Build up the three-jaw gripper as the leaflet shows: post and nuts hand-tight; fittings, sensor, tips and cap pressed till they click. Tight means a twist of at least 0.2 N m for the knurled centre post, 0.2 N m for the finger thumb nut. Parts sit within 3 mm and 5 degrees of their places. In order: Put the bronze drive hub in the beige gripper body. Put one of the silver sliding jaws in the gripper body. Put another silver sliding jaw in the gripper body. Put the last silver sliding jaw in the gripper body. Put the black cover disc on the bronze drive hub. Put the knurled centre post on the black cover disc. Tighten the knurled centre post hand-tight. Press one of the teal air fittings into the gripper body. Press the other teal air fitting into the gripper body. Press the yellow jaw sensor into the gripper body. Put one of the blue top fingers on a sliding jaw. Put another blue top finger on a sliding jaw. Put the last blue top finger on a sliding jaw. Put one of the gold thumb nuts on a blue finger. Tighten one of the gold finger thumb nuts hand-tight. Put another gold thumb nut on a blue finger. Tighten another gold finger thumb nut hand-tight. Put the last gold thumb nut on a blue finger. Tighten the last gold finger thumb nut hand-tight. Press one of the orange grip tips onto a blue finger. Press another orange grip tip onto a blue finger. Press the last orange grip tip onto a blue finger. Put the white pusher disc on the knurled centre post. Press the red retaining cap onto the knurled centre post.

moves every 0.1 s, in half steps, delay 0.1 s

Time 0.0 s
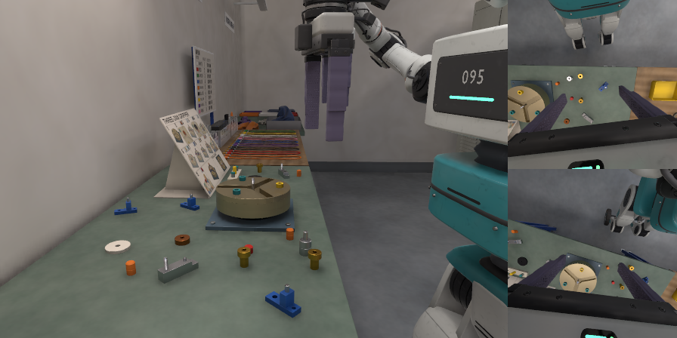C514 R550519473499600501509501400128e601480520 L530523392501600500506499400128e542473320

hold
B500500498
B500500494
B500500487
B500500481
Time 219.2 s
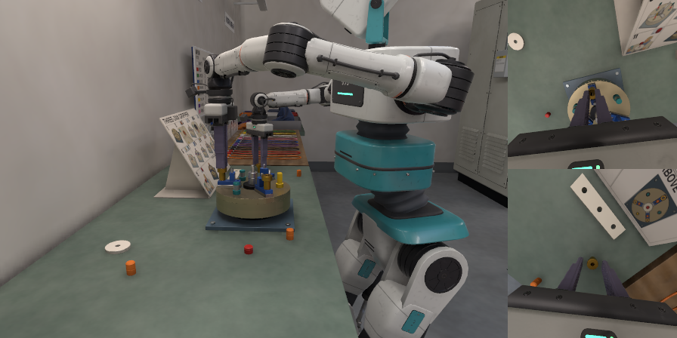C514 R507589603501600499442502581046e580516618 L475560485498600501531500595014e516488420

L500514497500620500500
L499514498500620500500
L499514498499620498500
L499514498499620498500
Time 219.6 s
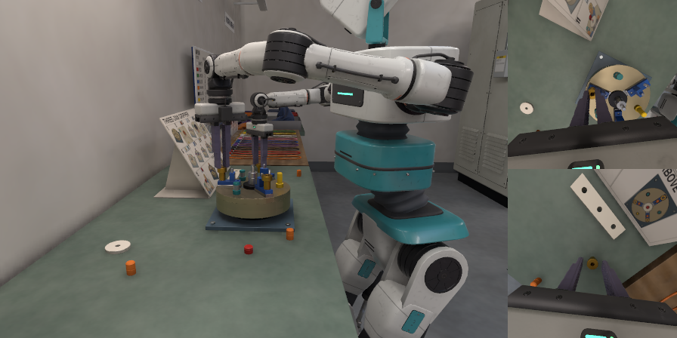C514 R507589603501600499442502581046e580516618 L476560486499600502593500536014e515491419

L499514498500618500500
L499514498500618500500
L499514498500620500500
L500514500500620500500
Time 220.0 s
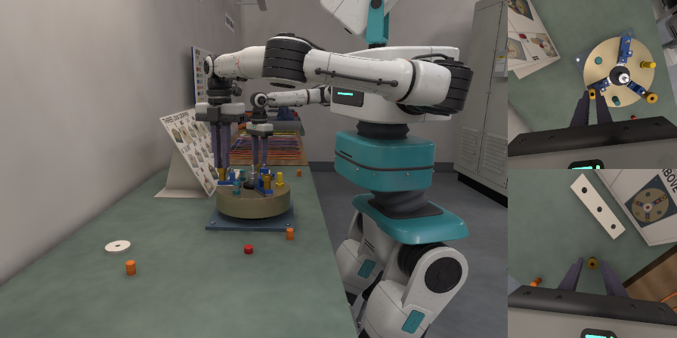C514 R507589603501600499442502581046e580516618 L478560486501600501587500451014e515493419

L500514500500620500500
L500514500500620500500
L500514500500620500500
L500514500500620500500
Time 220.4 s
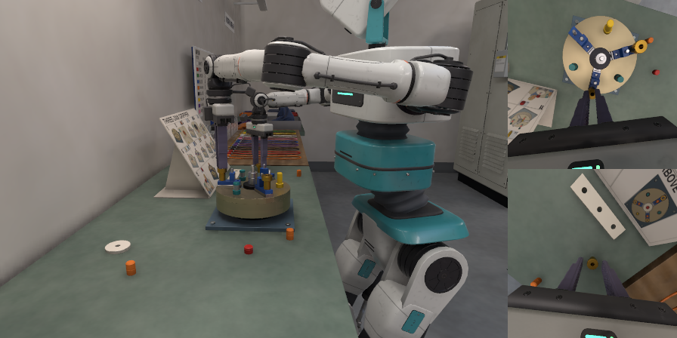C514 R507589603501600499442502581046e580516618 L480560485501600500517500402014e515495419

L500514500500620500500
L500512500500612500500
L500504500500570500500
L500494500500526500500
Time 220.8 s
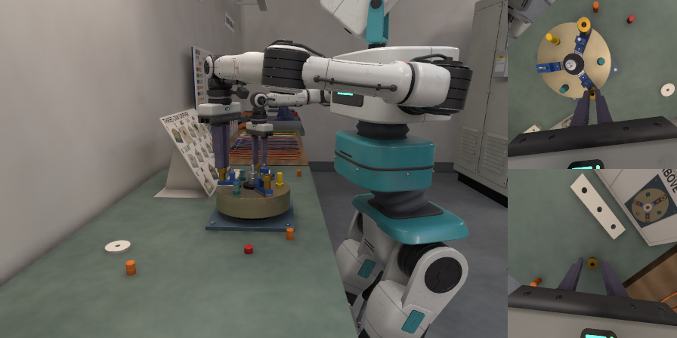C514 R507589603501600499442502581046e580516618 L479560483500600499432499427014e514497419

hold
L499494498500502500500
hold
hold
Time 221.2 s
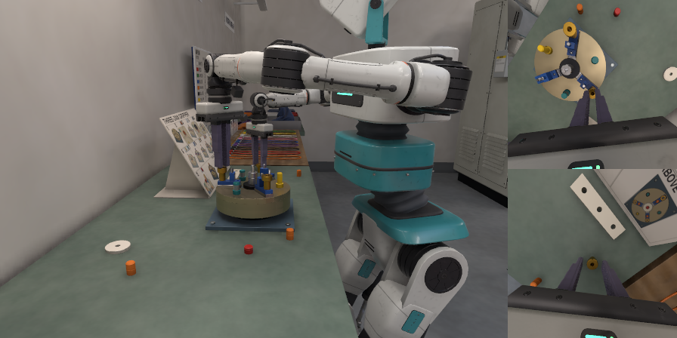C514 R507589603501600499442502581046e580516618 L479559482500600499428499431014e514496419

L500500500500456500500e501488502
L500502500500410500500
L501500502500394500500
L500500500500392500500
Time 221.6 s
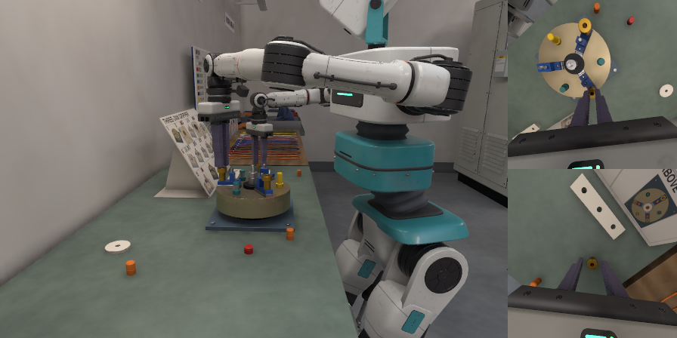C514 R507589603502600499442502581046e580517618 L479559483501600499454499411014e515494419

L500500500500392500500
L500500500500392500500
L500500500500392500500
L498500501500392500500
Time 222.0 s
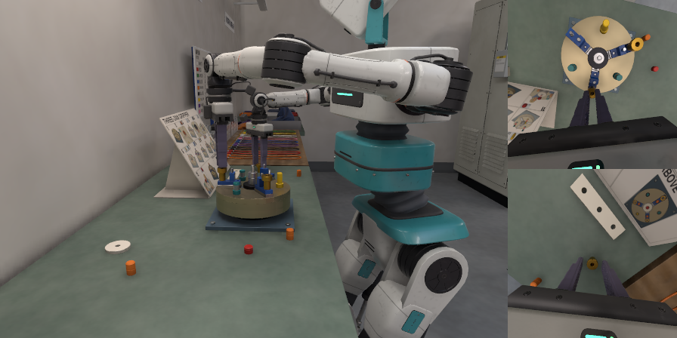C514 R507589603501600499442502581046e580517618 L480559485501600500533499406014e515493419

L498500501500394500500
L500500500501394502500
L502500499501392502500
L502500499500392500500
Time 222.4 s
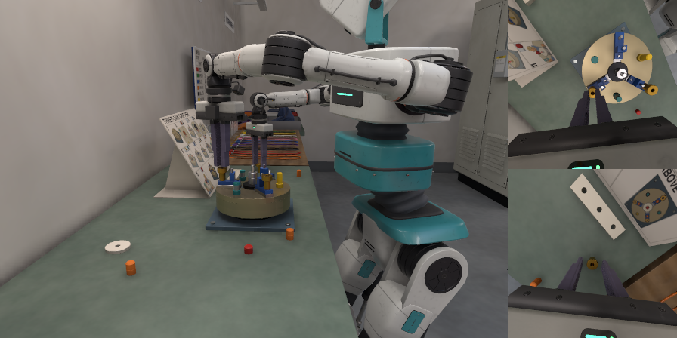C514 R507589603501600499442502582046e580517618 L478559486501600501591500459014e515492419

L500502500502392499500
L498502501500392500500
L500500500500394500500
L501500502500394500500
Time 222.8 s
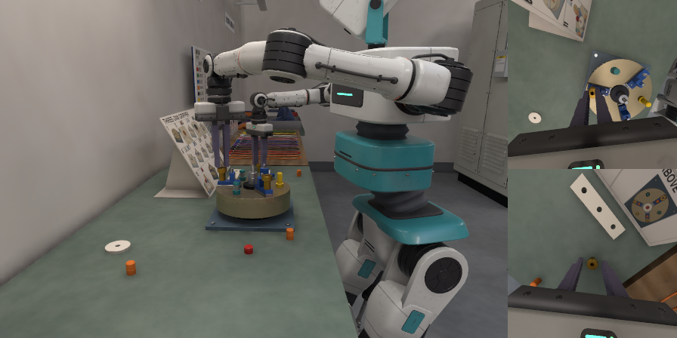C514 R507589603502600499442502581046e580517618 L476559486500600501592499538014e515490420

L500500500500392500500e504482502
L500500500500392500500
L500498500500392500500
L500500500500394500500
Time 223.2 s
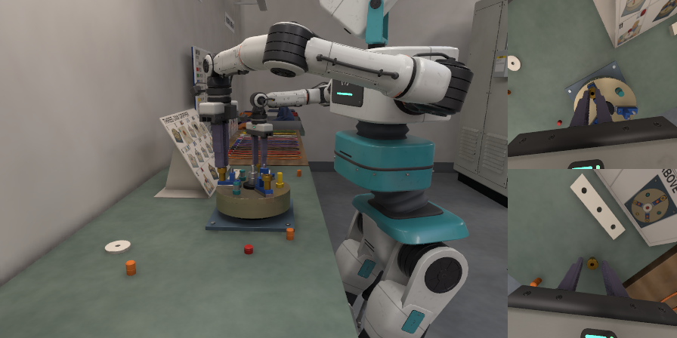C514 R507589603501600499442502581046e580516618 L475559485499600501536499593014e516487420

L500500500500394500500
L500502500500400500500
L500510500500436500500
L500518500498484501500
